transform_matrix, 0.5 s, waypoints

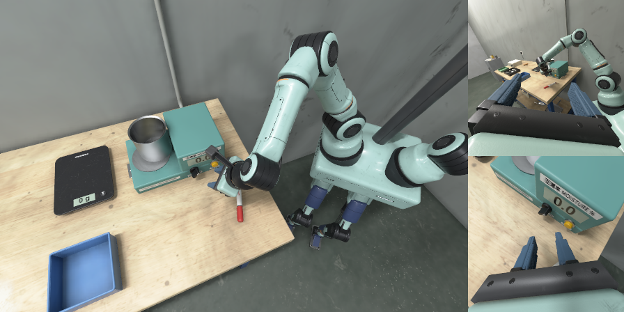R 308 -486 86, -16 -55 -82, -98 1 19, 38. L 299 107 366, -2 -100 -7, -93 4 -37, 94. Camera 578 -342 663, -53 -18 -83, -38 93 4
right matrix: 0.098 -0.981 -0.164 0.308 -0.836 0.008 -0.548 -0.486 0.539 0.191 -0.820 0.086; gripper: 0.038
left matrix: -0.374 -0.927 -0.016 0.299 -0.059 0.041 -0.997 0.107 0.926 -0.372 -0.070 0.366; gripper: 0.094

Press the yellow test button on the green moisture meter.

right matrix: 0.093 -0.980 -0.175 0.275 -0.841 0.017 -0.541 -0.500 0.534 0.198 -0.822 0.039
left matrix: -0.374 -0.927 -0.016 0.299 -0.058 0.041 -0.997 0.107 0.926 -0.372 -0.069 0.366
